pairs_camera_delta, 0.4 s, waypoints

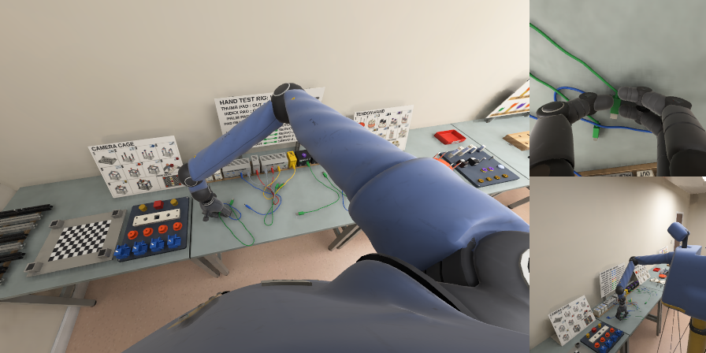R -242 201 940, 6 53 85, -98 -14 16, 6, tips 0 -18 159, 15 9 160, -15 12 161. Base. Head -12 52. Camera 879, 0 -61 -79

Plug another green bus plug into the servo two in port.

position x=+0 y=+0 z=+0 grip=-6 thumb thumb_x=+0 thumb_y=+7 thumb_z=-3 index index_x=+0 index_y=-1 index_z=-2 middle middle_x=+0 middle_y=-7 middle_z=-3
